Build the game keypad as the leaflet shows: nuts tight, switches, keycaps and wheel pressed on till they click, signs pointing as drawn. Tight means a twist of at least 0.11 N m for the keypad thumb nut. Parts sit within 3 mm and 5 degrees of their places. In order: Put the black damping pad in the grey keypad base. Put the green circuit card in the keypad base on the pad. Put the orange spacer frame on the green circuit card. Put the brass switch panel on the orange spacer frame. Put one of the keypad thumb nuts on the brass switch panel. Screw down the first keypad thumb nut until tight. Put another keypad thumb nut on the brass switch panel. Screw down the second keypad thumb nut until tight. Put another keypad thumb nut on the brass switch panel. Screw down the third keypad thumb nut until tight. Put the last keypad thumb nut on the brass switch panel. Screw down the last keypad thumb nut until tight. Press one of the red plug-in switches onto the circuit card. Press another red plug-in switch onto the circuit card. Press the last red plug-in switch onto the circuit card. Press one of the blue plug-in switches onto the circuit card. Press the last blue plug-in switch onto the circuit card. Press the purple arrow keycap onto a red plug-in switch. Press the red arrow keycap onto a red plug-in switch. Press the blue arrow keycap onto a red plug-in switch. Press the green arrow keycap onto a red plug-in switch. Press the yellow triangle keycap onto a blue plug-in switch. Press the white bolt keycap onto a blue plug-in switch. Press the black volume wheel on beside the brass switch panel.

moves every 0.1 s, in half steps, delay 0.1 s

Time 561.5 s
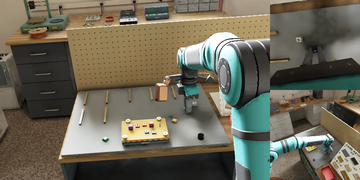C530 R548671493500600500516500401017

R498462497500544500500
R498460497500548500500
R497460500500550500500
R497462500500550500500
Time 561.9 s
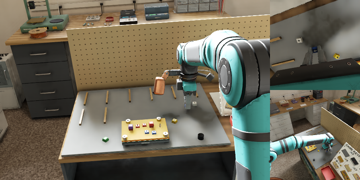C530 R547666493500600500492500400017

R497468500500552500500
R499474498502552499500
R498480497502552499500
R498486497500550500500
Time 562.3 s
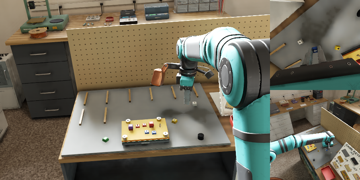C530 R547661493500600500465500406017

R495490496500550500500
R493494493500552500500
R487494489500552500500
R482494486500552500500
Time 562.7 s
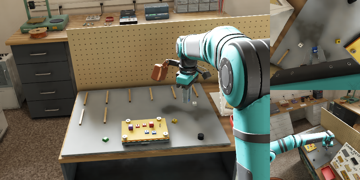C530 R547660493500600500441499419017

R476494483500550500500
R472494481500550500500
R468494479500552500500
R464494477500552500500
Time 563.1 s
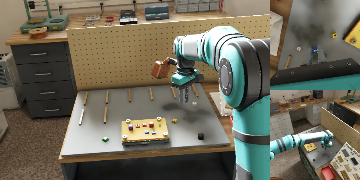C530 R543660491500600499421499438017

R460494474500552500500
R459494473500550500500
R455496471500550500500
R452496470500552500500
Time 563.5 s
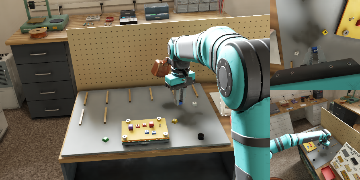C530 R538660487499600499407499462017

R447496467500552500500
R446494465500552500500
R445492463500552500500
R445492463500550500500
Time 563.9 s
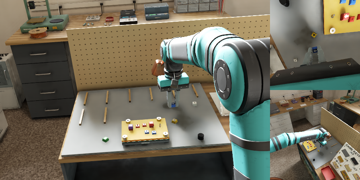C530 R530659483499600500401499489017

R446496465500550500500
R446496465500550500500
R445496463500552500500
R443494462500552500500
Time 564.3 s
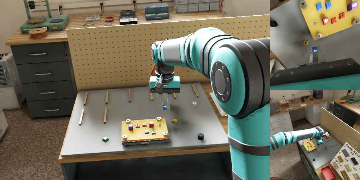C530 R522659478499600500401499516017

R443496462500552500500
R445496463500552500500
R447496467500552500500
R448494468500552500500
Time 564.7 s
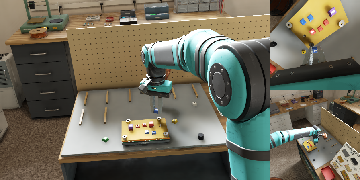C530 R513659472499600500410500543017

R452496470500550500500
R455496471500550500500
R459498473500550500500
R462498473500552500500
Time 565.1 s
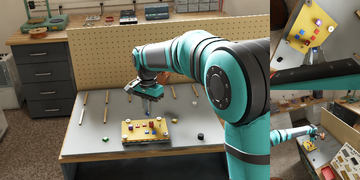C530 R506658468500600500425500566017

R464498477500552500500
R468496479498552501500
R473496482498552501500
R477498485498550501500
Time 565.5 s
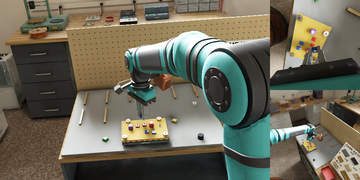C530 R501658464500600500446500584017

R481502487500550500500
R484508487500550500500
R487512489500550500500
R489516491500548500500
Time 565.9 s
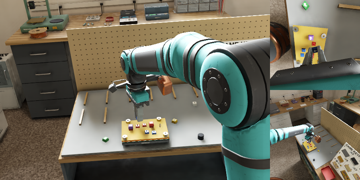C530 R497659462499600500470500596017

R491516494500540500500
R494514495500532500500
R498508497500520500500
hold
